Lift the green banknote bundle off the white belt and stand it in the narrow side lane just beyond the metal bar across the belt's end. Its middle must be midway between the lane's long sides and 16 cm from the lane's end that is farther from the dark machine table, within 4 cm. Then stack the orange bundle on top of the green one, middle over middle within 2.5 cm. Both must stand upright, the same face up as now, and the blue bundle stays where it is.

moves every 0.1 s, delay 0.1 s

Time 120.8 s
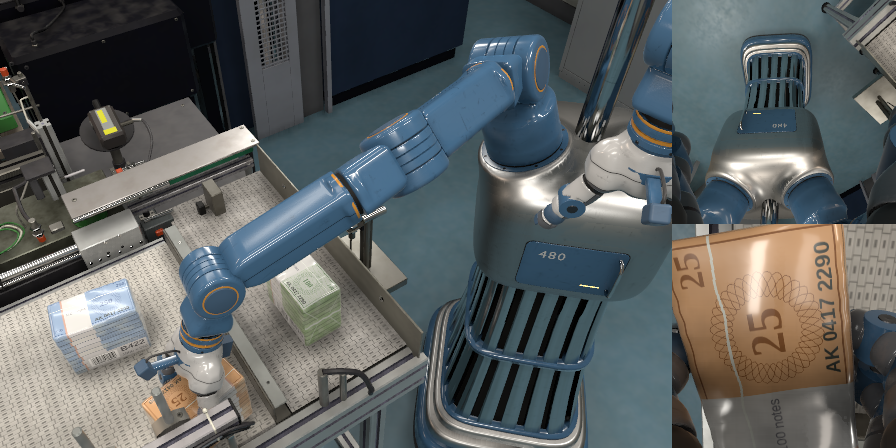C546 R442700359472593478444502583074t500445616i514539617m484545617e522633413 L573620362500600500403500522114t500572616i515429617m485429617e627581417

R502445518
R509448520500498500500
R513458522500492500500
R515469523500486500500
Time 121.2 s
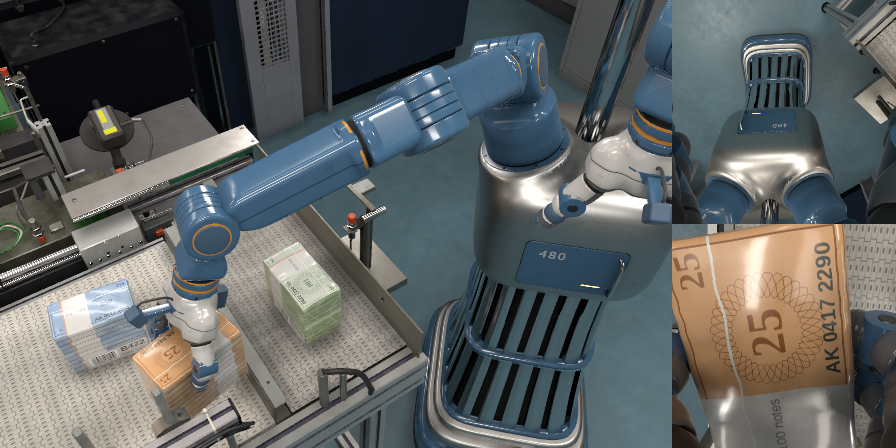C546 R445680367473593476439502579074t500445616i514539617m484545617e528615415 L574620362500600500403500522114t500572616i515429617m485429617e627581417

R515479521500483500500
R516486519500482499500
R516490518500481499500
R516491518500481500500
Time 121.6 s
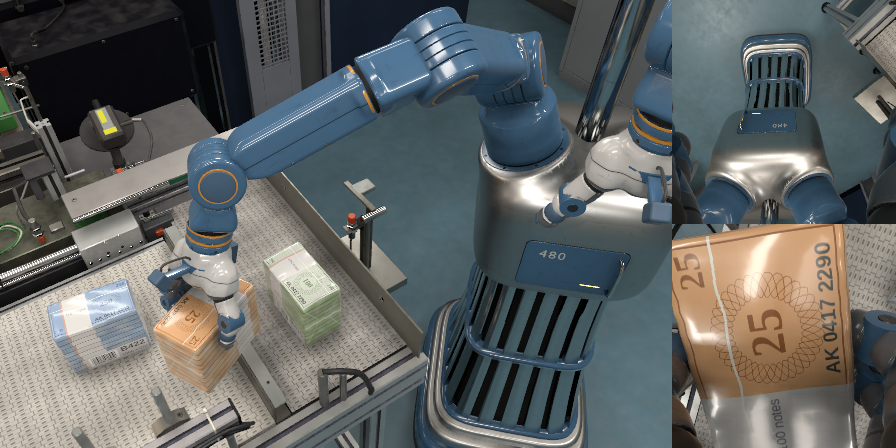C546 R452674375480593469420503559074t500445616i514539617m484545617e530601422 L573620362500600500403500522114t500572616i515429617m485429617e627581417

R516492519501482500500e502482513
R517493519501482499500
R517493518500482499500
R516493518500482500500
